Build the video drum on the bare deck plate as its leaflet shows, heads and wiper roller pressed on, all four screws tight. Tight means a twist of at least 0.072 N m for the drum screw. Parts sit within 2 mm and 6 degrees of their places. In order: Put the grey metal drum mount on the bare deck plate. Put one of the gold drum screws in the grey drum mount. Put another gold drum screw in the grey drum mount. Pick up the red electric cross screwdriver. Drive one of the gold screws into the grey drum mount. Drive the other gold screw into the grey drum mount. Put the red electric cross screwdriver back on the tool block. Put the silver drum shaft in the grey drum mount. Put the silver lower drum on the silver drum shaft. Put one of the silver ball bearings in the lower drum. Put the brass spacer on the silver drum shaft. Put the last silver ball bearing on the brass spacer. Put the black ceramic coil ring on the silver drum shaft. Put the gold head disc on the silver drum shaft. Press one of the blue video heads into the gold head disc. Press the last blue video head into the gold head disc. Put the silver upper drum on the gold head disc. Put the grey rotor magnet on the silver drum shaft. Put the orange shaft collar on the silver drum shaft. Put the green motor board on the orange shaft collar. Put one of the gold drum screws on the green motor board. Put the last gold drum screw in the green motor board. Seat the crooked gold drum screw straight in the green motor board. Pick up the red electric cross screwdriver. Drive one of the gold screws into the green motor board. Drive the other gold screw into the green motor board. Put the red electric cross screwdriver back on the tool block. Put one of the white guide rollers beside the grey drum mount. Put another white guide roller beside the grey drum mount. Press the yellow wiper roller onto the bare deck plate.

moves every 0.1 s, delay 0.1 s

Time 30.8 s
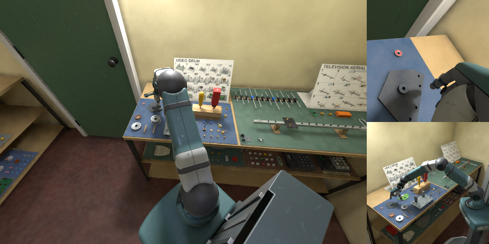C548 R463667445504599486473515595071t515488623i516606624m506543574e494565353 E457549

R525505489492503497500
R521510490493503498500
R515514494495502499500
R509514497497501499500
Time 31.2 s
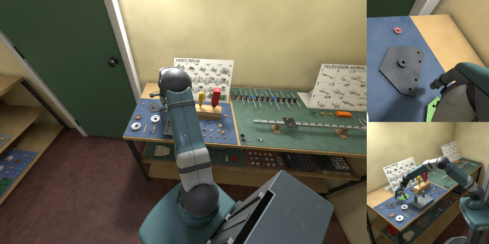C548 R472670440506597476477525594071t515488623i516606624m506543574e497565354 E457549

R504512499
R501509499
R498506495
R495502490500499500500
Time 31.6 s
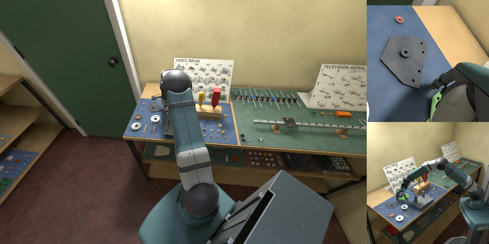C548 R473674439506597475478526594071t515488623i516606624m506543574e497567355 E457549

R492499482500498500500
R490500477500497500500
R486500476500496500500
R483500477499496500500
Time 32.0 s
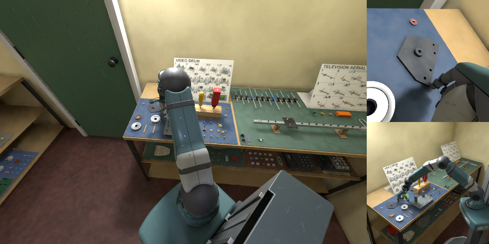C548 R468674430507597476474525593071t515488623i515606624m506543574e495562351 E457549

R480500479499496500500
R477499482500495500500
R474500486500494500500
R473500489500494500500
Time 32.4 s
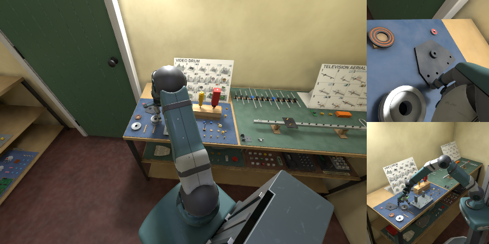C548 R459674423509597476467526591071t515488623i515606624m506543574e491559347 E457549

R472500493500495500500
R472500497500495500500
R478500499
R487500500500498500500
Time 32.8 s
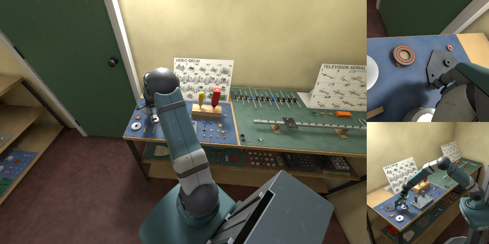C548 R449674421510597476461526588071t515488623i515605624m506543574e486561347 E457549

R494500500
R497500500
hold
hold
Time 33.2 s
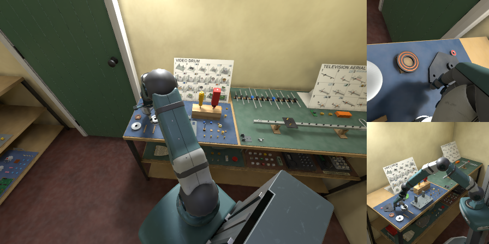C548 R447674421511597476460526588071t515488623i515605624m506543574e485561347 E457549

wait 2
R500496499
R500492499
R495490503
R488490509500499500500
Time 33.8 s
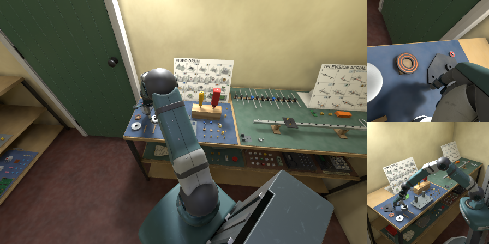C548 R446672422510597477460526588071t515488623i515605624m506543574e485560346 E457549

R479490516500497500500
R472491521500497500500
R469497523500497500500
R470503522500497500500
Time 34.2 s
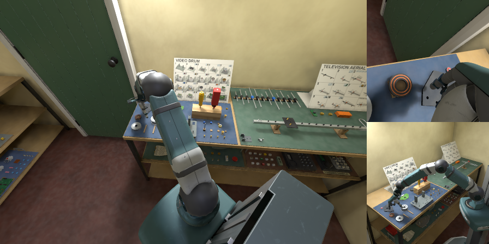C548 R436668430512597477456526586071t515488623i515605624m506543574e481568350 E457549

R479509516
R488513509
R495512503
R499510501
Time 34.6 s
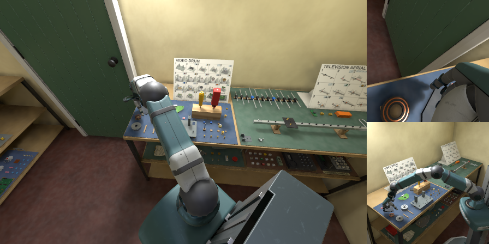C548 R430673435512596476455527585071t515488623i515605624m506543574e477577354 E457549

R503505502
R505502505500501500500
R507500510500502500500
R508500513500502500500
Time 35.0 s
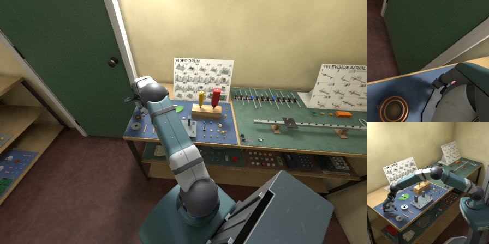C548 R431674437512596477456526586071t515488623i516605624m506543574e478579355 E457549

R507500511500502500500
R505500507
hold
R501500501i499500500
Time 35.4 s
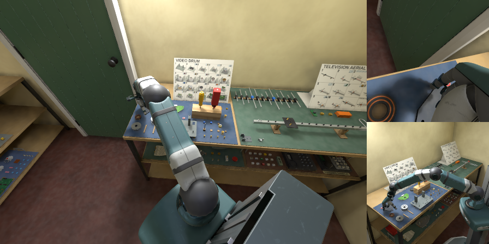C548 R433674440511596476458526587071t515488623i516606624m506543574e479581356 E457549

hold
hold
hold
hold
R500496500
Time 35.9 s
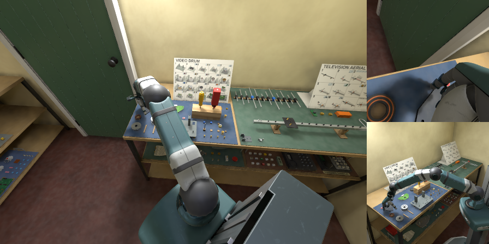C548 R433674440511596476458526587071t515488623i515606624m506543574e479581356 E457549

R499493501
R503492507500501500500
R507493515500502500500
R512494524500503500500
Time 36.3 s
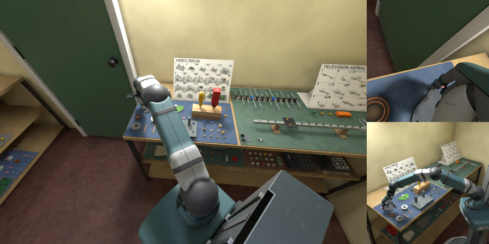C548 R435671443511596476459526587071t515488623i515606624m506543574e479582358 E457549

R515496529500504500500
R513502523500504500500
R508508514
R504510507
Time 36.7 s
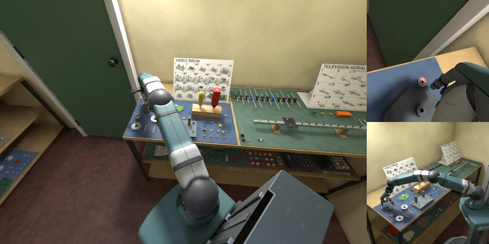C548 R439672453510596475463527589071t515488623i515606624m506543574e481592362 E457549

R502509502
R504506498
R508502496500501500500
R515500494500502500500
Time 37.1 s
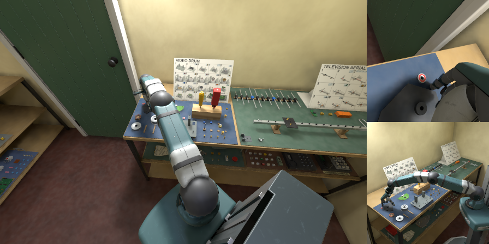C548 R441674452510596475464526589071t515488623i515606624m506543574e482591362 E457549

R520499493500503500500
R522499491500503500500
R522500490500503500500i501499500
R521500488500502500500
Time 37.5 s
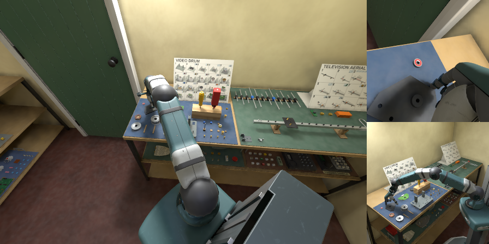C548 R450674449508597475467526591071t515488623i515606624m506543574e486581360 E457549

R519500486500502500500
R514500489
R508500493
hold
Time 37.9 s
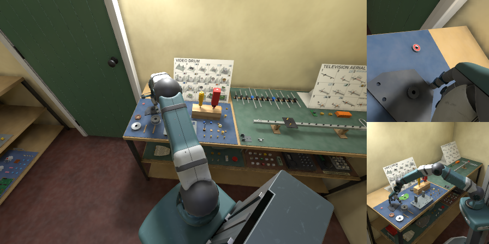C548 R456674444508597476469526592071t515488623i516606623m506543574e489575358 E457549

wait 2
Ri499500500
hold
R500497500
R500492500
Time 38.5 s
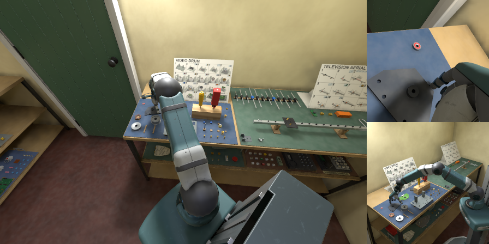C548 R456674444508597475469526592071t515488623i515606623m506543574e489574358 E457549

R500491500501500501500t500515501i500483500
R499494500504500501500t500517499i500481497
R497498500506500502500t500515496i500484492
R494500501507499503500t500511489i501487484
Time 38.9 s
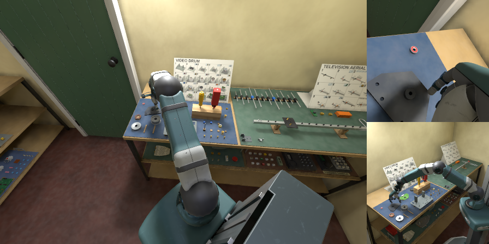C548 R455672444506598480469521593045t515505622i515586620m506543574e489571356 E457549

R493502502508499503500t501511485i501489488
R492504502508499503500t501511487i501490492
R493504502507499503500t501511493i500497498
R493504502508499503500t500507498i500498500
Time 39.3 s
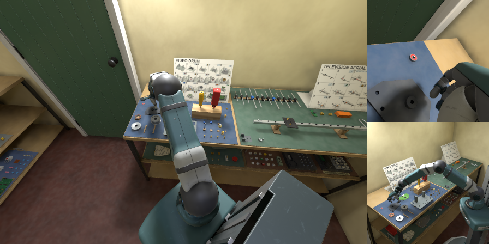C548 R452673446503600491467509594025t516519607i516574608m506543574e489570355 E457549

R495503501507499503500t500503499i501493499m500500499
R497502500506499502500t500500499i500497500m500501500
R499501500504500501500t500501500
Rt500501499i500497499
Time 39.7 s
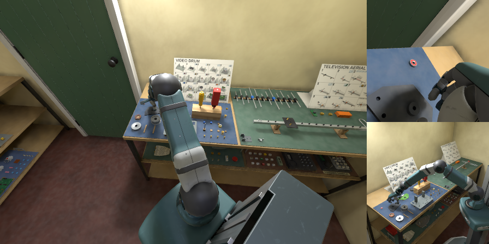C548 R451674446500600500466500594020t516522606i517570608m506544574e488569354 E457549

Rt501508498i502490497m500500497
R500500500500500500500t501501500i500501500m500499500
hold
R498502500t500497501
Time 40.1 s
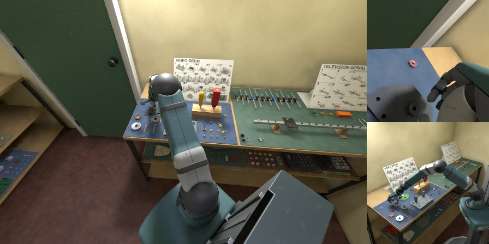C548 R451674446500600501466499594016t517525606i517568607m506543574e488569354 E457549

R496506499
R495509499500499500500
R496509499
R497509499
